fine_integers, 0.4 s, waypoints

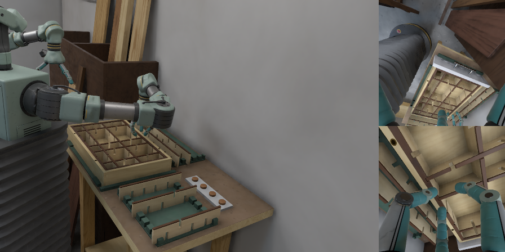R 491 -279 111, 0 6 -100, -12 99 6, 41, tips 0 -17 147, 30 17 147, -30 17 147. L 445 209 265, 0 0 -100, 89 45 0, 142, tips 0 109 127, 95 -55 129, -95 -55 129. Base. Camera -691 -1046 715, 85 38 -37, 44 -89 11
49073,-27908,11141,-1865,31294,890,4103,0,-1719,14676,2969,1687,14694,-2952,1727,14655,44464,20944,26475,16489,26704,-57,14210,0,10919,12702,9487,-5488,12902,-9489,-5484,12902,0,0,0

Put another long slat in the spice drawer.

57888,-30063,10835,-10317,29808,682,4065,0,-1677,14603,3001,1730,14654,-2926,1701,14647,44468,20947,26468,16490,26704,-62,14210,0,10930,12690,9573,-5547,12802,-9575,-5543,12802,-23,-15,-1
